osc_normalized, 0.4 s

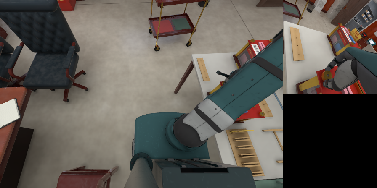R 400 -384 1004, -1 -2 -100, 66 -75 0, 9, tips 7 29 124, 19 63 126, 7 44 70. Base. Head 0 66. Camera 0 172 1716, 41 0 -91, 0 -100 0

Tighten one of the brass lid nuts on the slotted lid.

[0.000, 0.000, 0.000, 0.000, 0.000, 0.000, 0.66, -0.014, -0.131, 0.029, -0.027, 0.129, 0.032, 0.000, 0.000, 0.000, 0.000, 0.000, 0.000, 0.000, 0.000]
